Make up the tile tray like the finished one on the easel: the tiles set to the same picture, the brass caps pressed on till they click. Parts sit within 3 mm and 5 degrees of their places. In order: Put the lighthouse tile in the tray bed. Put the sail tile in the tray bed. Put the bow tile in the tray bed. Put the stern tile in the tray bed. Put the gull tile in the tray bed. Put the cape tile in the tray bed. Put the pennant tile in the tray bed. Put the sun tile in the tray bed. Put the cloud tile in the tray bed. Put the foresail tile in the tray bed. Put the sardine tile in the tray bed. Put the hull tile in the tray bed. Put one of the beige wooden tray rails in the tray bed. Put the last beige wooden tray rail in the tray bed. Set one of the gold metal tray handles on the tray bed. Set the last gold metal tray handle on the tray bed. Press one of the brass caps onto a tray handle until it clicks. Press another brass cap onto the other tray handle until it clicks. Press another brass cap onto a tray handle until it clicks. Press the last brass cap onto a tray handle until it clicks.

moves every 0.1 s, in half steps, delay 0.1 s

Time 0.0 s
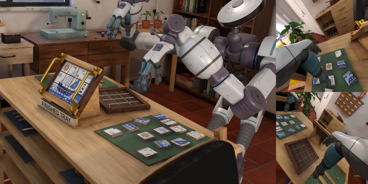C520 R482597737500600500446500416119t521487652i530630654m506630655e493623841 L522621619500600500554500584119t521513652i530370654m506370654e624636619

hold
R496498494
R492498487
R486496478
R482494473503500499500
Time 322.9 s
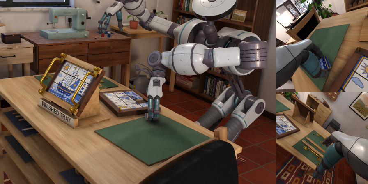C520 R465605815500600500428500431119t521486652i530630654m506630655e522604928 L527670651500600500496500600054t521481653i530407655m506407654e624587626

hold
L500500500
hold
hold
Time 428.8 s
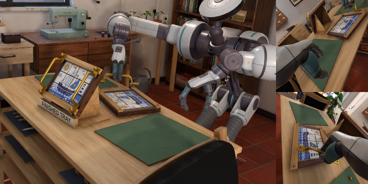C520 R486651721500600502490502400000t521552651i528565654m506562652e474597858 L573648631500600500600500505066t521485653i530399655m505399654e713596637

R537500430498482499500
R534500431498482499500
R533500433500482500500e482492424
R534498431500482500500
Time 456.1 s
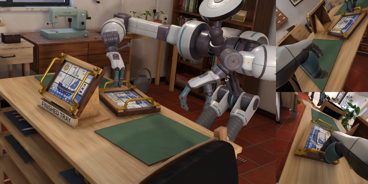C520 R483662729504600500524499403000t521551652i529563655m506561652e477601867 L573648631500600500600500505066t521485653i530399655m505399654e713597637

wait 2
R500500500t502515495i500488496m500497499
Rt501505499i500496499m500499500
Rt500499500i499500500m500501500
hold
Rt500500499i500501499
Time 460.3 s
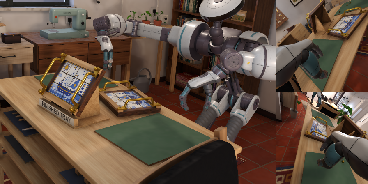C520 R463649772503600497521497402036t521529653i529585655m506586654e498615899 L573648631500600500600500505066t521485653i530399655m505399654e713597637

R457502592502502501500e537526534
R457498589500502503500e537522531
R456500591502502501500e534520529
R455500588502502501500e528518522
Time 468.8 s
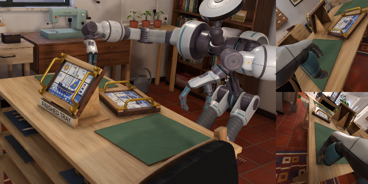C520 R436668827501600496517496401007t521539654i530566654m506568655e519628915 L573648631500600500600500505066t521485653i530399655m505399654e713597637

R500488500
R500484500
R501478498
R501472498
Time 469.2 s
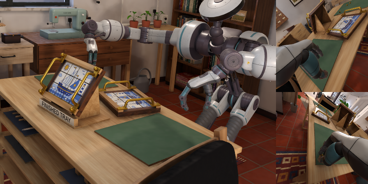C520 R436665827501600496517496401007t521539654i530566654m506568655e519628915 L573648631500600500600500505066t521485653i530399655m505399654e713597637

R501466498
R501464498500498500500e494488498
R506464495500496500500
R511468488500496500500
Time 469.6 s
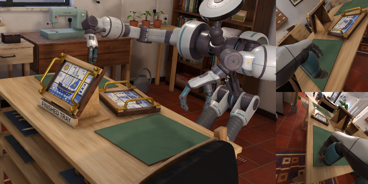C520 R437658827501600496518496402007t521539654i530566654m506568655e518627915 L573648631500600500600500505066t521485653i530399655m505399654e713597637

R515472479500494500500
R518480474500494500500
R524488466500494500500
R530494460500492500500
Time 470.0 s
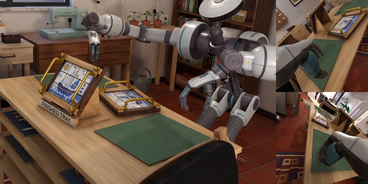C520 R441653821500600496522496403007t521539654i530566654m506568655e516626913 L573648631500600500600500505066t521485653i530399655m505399654e713597637

R537498455500490500500t502511498i499496499m501494498
R540500450500490500500
R546500445501490498500e489488492
R551498438498488499500e485486490
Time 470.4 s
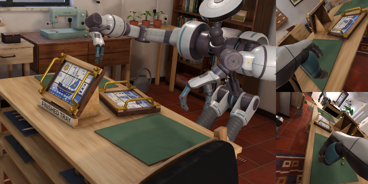C520 R450652810501600497529497404007t522540654i529567655m506568655e514625912 L573648631500600500600500505066t521485653i530399655m505399654e713597637

R553498435498488499500t501511497i500493498m500494497e482486487
R556502434498488499500t501512496i500493497e480490486
R556498431498486499500t501514496i500492497m500493496
R556502434498488499500
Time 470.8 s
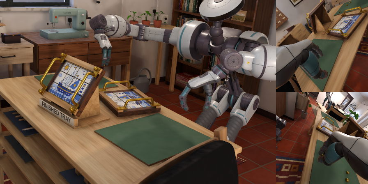C520 R460652798501600497537497407007t522540654i530566655m506568655e511623910 L573649631500600500600500505066t521485653i530399655m505399654e713597637

R553500432498488499500
R553500432500488500500
R553500432500486500500
R554500433498486499500
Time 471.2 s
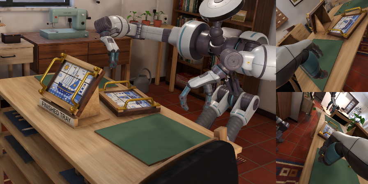C520 R472652783501600498546497411006t522540654i530566655m505567654e504619905 L573648631500600500600500505066t521485653i530399655m505399654e713597637

R554500433498488499500
R553500432498488499500
R550498435498488499500
R548500436498488499500
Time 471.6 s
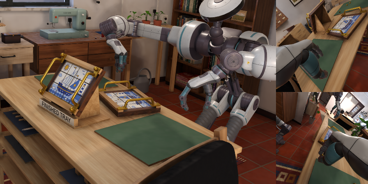C520 R485652767502600498555497416006t522540654i530566655m505567654e494612895 L573648631500600500600500505066t521485653i530399655m505399654e713597637

R548500436497488500500
R548498439498488499500
R545498443498488499500
R542498447498490499500
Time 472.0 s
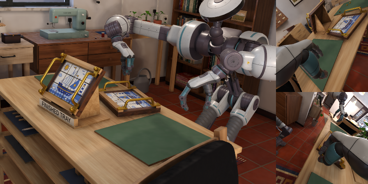C520 R495652754502600498562497422006t522540654i530565655m505567654e486605884 L573648631500600500600500505066t521485653i530399655m505399654e713597637

R538500453498492499500e472482456
R534502458500492500500e476488461
R530502465499494502500 Le500498500
R525502468497494500500e483486469
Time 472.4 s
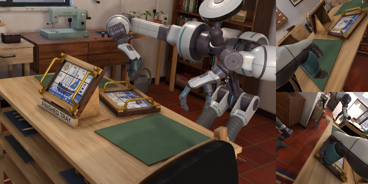C520 R502652745502600498566497425006t522540654i530565655m505567654e481601875 L573649631500600500600500505066t521485653i530399655m505399654e713598637

R521504473
R518516481500496497500
R509516487
R503520492t500514496
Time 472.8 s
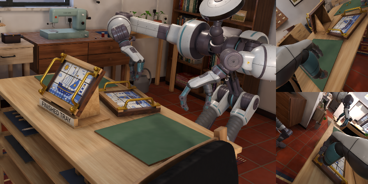C520 R506655740503600497569496427006t522540654i530565655m505567654e478600870 L573648631500600500600500505066t521485653i530399655m505399654e713597637

R501518498
R500514500
R500512500
R500510500
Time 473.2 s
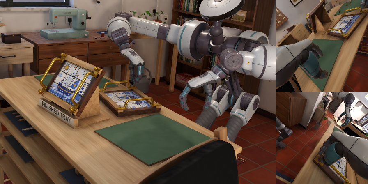C520 R506658740503600497569496427006t522540654i530565655m505567654e478600869 L573648631500600500600500505066t521485653i530399655m505399654e713597637

R500506500
R500504500
hold
hold
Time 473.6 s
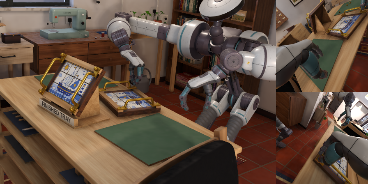C520 R506659740503600497569496427006t522540654i530565655m505567654e478600869 L573648631500600500600500505066t521485653i530399655m505399654e713597637

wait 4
Rt499513496
hold
R499500502499500502500
R499502504496500502500
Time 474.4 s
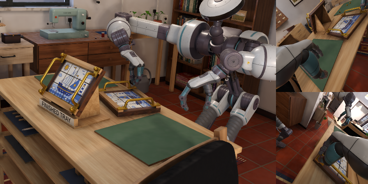C520 R506659740503600497569496427006t522540654i530565654m505567654e478600869 L573648631500600500600500505066t521485653i530399655m505399654e713597637

R501502506492500501500
R501502506492500501500
R499502504494500501500
R499504502
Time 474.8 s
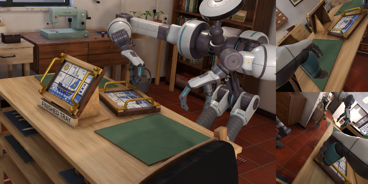C520 R506659740501600492569493428006t522540654i530565654m505567654e480602872 L573648631500600500600500505066t521485653i530399655m505399654e713597637

R500504500
R500504500
R500504500
hold
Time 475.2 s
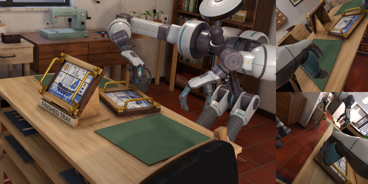C520 R506660741501600492569493428006t522540654i530565654m505567654e480602873 L573648631500600500600500505066t521485653i530399655m505399654e713597637

R500502500
R500502500
R500504500
R500504500
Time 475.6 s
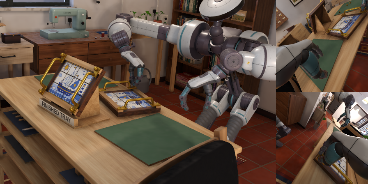C520 R506661741501600492569493428006t522540654i530565654m505567654e480602873 L573648631500600500600500505066t521485653i530399655m505399654e713597637

R500504500
R500504500
hold
R500502500
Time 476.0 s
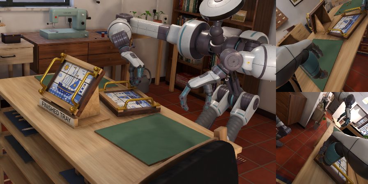C520 R506662740501600492569493428006t521540654i530565654m505568654e480602873 L573648631500600500600500505066t521485653i530399655m505399654e713597637

hold
hold
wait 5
Rt500516496i499492497m501492496
R500502500t501523493i499487495m501490495
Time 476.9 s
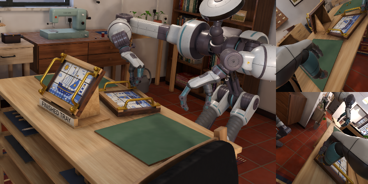C520 R506662740501600492569493428006t521540654i530565654m505568654e480602873 L573648631500600500600500505066t521485653i530399655m505399654e713597637

Rt501525491i499486494m501489494
R500504500
hold
R500502500
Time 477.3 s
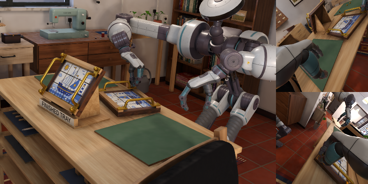C520 R506662741501600492569493428005t522541653i530564654m505568654e480603873 L573648631500600500600500505066t521485653i530399655m505399654e713597637

R500502500t500521494i499489496
R499504502t500516495i499492497m501491496
hold
Rt500518494i500491496m501490495
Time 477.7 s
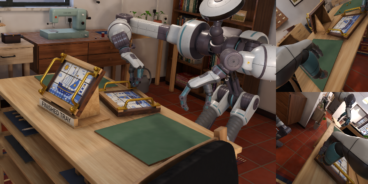C520 R506663741501600491569493428005t521541653i529565655m505568654e480603873 L573648631500600500600500505066t521485653i530399655m505399654e713597637

R500504500t500520493i500489495
Rt501523492i499488494m502489494
Rt501524492i499488495m502488494
hold
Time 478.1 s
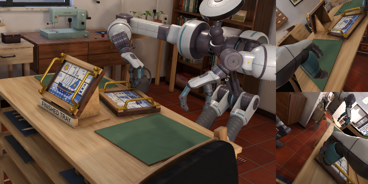C520 R506663741501600491569493428005t521541653i529564654m506568654e480603873 L573648631500600500600500505066t521485653i530399655m505399654e713597637

Rm500489494
Rm500488494
hold
hold
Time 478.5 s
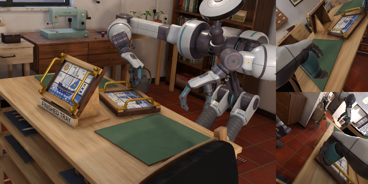C520 R506663741501600492569493428004t521541653i530564654m505568654e480603873 L573648631500600500600500505066t521485653i530399655m505399654e713597637

hold
Rt501523492m502487494
hold
Rt501525491i499487494m502487493
Rt501527491i499486494m502486493
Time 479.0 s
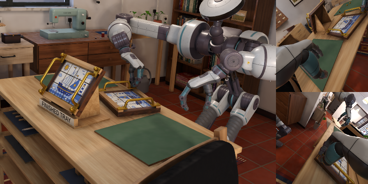C520 R506663741501600492569493428004t521541653i530563654m505568654e480603873 L573648631500600500600500505066t521485653i530399655m505399654e713597637

R500504500t501527490
R500506500
hold
R500508500
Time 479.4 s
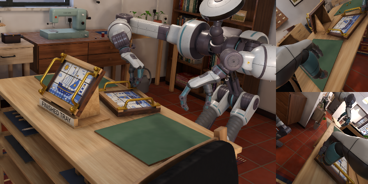C520 R506663741501600491569493428004t521541653i530563654m507569655e480603873 L573648631500600500600500505066t521485653i530399655m505399654e713597637

hold
R500510500
R500510500
hold
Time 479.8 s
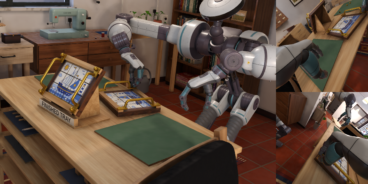C520 R506663740501600491569493428004t521541653i530563654m506569655e480603873 L573648631500600500600500505066t521485653i530399655m505399654e713597637

R500510500
hold
Rt503528490m500485492
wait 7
R500508500t503525491i499490495m501487493
R498506499t502520494i499493497m501489494
R498504499t502516495i499495498m501490495
R498502499t501513497i499496499m501491496
R498500499t501511497i499496499m500492496
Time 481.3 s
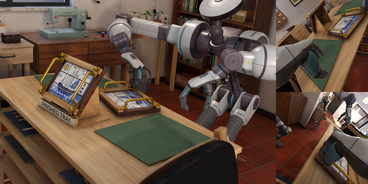C520 R506663741501600492569493428005t521541654i530564654m506569655e480603873 L573648631500600500600500505066t521485653i530399655m505399654e713597637

R500500500t501510497i500497498
R500500500i500497499m500493497
R498498499t501509498
Rt501508498i499498499
R500496500
Rm501494497
hold
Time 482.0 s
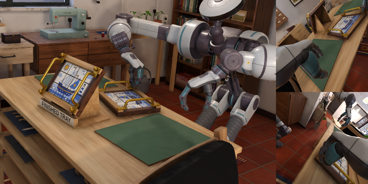C520 R506663741501600492569493428006t521541653i530565654m505569655e480602873 L573648631500600500600500505066t521485653i530399655m505399654e713597637

Rt501507498
R500494500
hold
hold
Rt500507498
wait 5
R501494498
hold
R500492500
hold
hold
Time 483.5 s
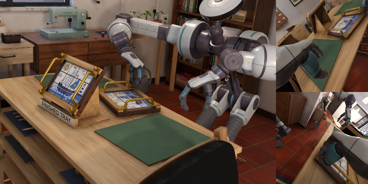C520 R506662740501600491569493428004t522541653i529564654m506567654e480602873 L573648631500600500600500505066t521485653i530399655m505399654e713597637

Rt499505499i500499500
hold
Rm500496499
hold
Rt499503499m500497499
Rt500501500m500499499
Rt500499500i500501500m500501500
hold
Rt500499500i500502500m500502500
Rt500499500i500502500
Rt500496500i500504500m500504500
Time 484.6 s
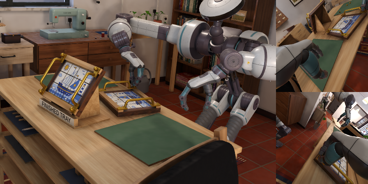C520 R506661741501600492569493428005t522541653i529565654m505568654e480602873 L573648631500600500600500505066t521485653i530399655m505399654e713597637

Rt500493500i500511501m501510500
Rt500490500i500516501m500512500
Rt500492500i500514501m500511501
Rt500496500
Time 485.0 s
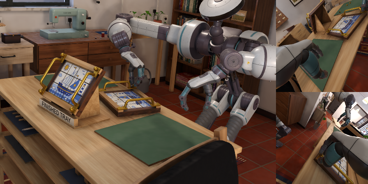C520 R506662741501600492569493428023t522534653i529576654m506578654e480602873 L573648631500600500600500505066t521485653i530399655m505399654e713597637

Rt499500500m500503500
Rt500502500
Rt500502500
hold
R500498500
R500496500
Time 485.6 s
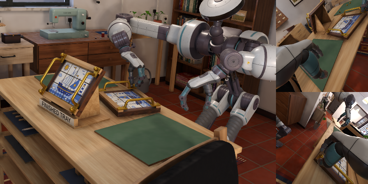C520 R506662741501600492569493428032t522532653i529584655m506584654e480602873 L573648631500600500600500505066t521485653i530399655m505399654e713597637

R500494500
R500494500
R500492500
R500490500
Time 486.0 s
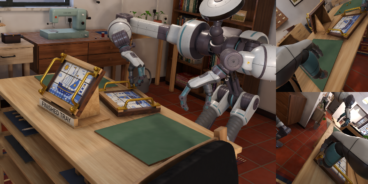C520 R506660741501600492569493428032t522532653i529584655m506584654e480602873 L573648631500600500600500505066t521485653i530399655m505399654e713597637

R500488500
R500490500
R500490500
R500492500
